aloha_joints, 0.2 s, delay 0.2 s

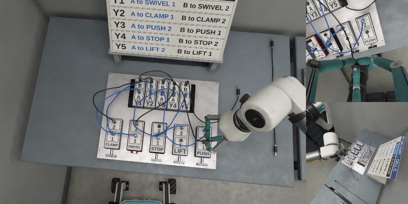R joints 85 69 -84 110 -78 89 5, 405 -237 242, -12 22 -97, -81 -58 -3, 6, tips 0 -9 198, 7 4 198, -10 5 199. Torso joints 446. Base. Camera 310 -67 1083, 24 1 -97, 2 -100 -1
[1.480, 1.205, -1.466, 1.917, -1.360, 1.547, 0.086, 0.03, 0.000, -0.009, 0.198, 0.007, 0.004, 0.198, -0.010, 0.005, 0.199, 0.446, 0.000, 0.000, 0.000]

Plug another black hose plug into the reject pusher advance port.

[1.354, 1.308, -1.487, 1.900, -1.395, 1.390, -0.211, 0.02, 0.000, 0.004, 0.193, -0.009, -0.005, 0.191, 0.009, -0.006, 0.190, 0.446, 0.000, 0.000, 0.000]
